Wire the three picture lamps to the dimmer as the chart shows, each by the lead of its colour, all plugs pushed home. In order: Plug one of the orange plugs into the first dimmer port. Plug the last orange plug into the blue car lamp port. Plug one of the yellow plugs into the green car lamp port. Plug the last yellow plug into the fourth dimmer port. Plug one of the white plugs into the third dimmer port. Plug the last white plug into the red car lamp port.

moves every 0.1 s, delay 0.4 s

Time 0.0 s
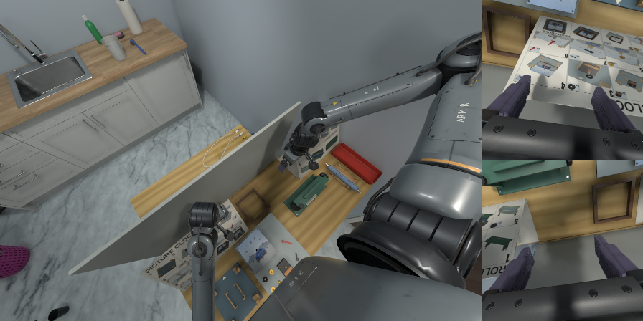C564 R555663324500600500425500434094e610544321 L475671262500600500425500434094e477647177

hold
B499503496
B496511487
B493522474
B489533461
B487542450
B485550442
B484556435
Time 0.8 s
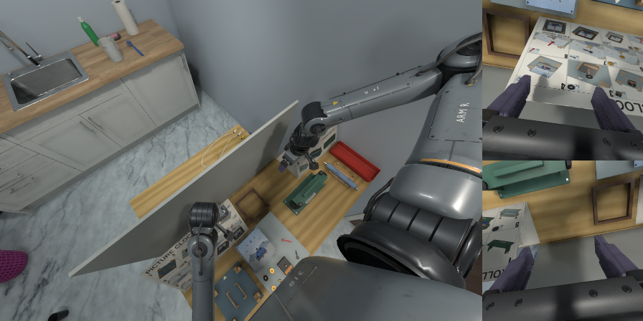C564 R555663324500600500425500434094e610544321 L475671262500600500425500434094e477647177

B483560430
B482561428
B483561428
B484559431
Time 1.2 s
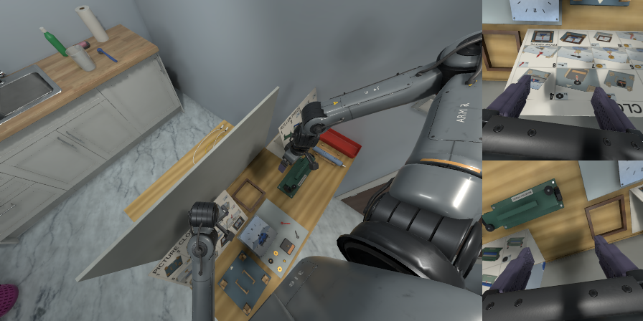C564 R555663324500600500425500434094e611544321 L475671262500600500425500434094e477647177

B484554436
B486547444
B488539453
B491530465
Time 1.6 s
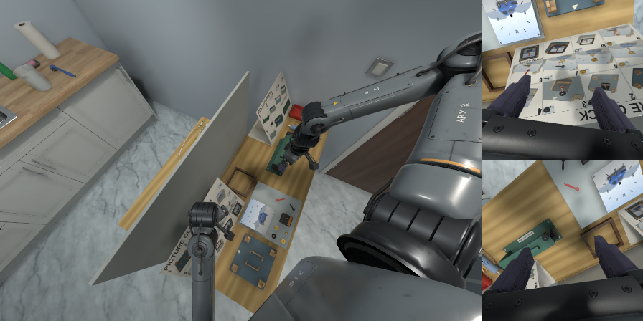C565 R555663324499600500425500434094e611544321 L475671262500600500425500434094e477647177

B494519477
B497508489
B499502496
B498503496
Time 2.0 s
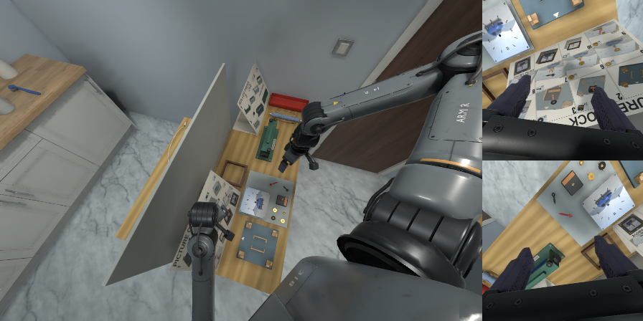C565 R555663324499600500425500434094e611544321 L475671262500600500425500434094e477647177

B496507491
B494512485
B493515480
B491518476
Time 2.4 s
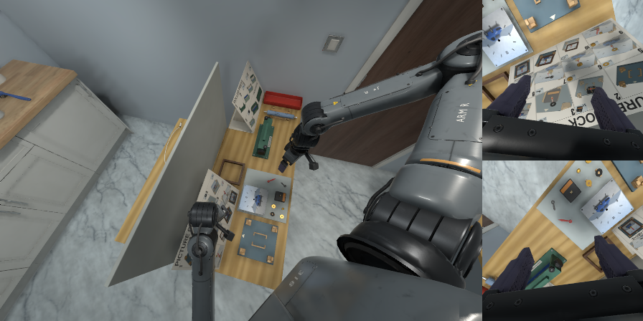C564 R555663324500600500425500434094e611544321 L475671262500600500425500434094e477647177

B490522472
B489525468
B487528463
B486530459
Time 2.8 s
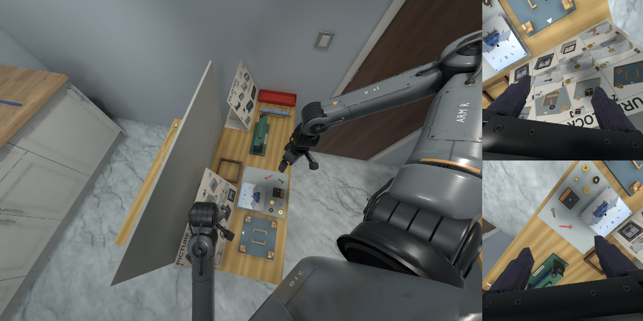C564 R555663324500600500425500434094e611544321 L475671262500600500425500434094e477647177

B485533456
B483537452
B482540448
B481542444
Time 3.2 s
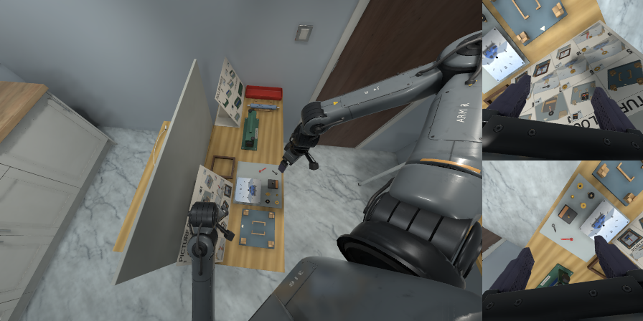C564 R555663324500600500425500434094e611544321 L475671262500600500425500434094e477647177

B481545441
B480547438
B478550435
B477552432
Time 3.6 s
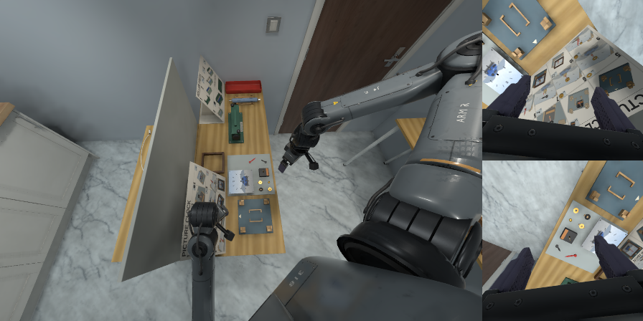C564 R555663324500600500425500434094e611544321 L475671262500600500425500434094e477647177

B477554430
B477556427
B476558425
B475559423
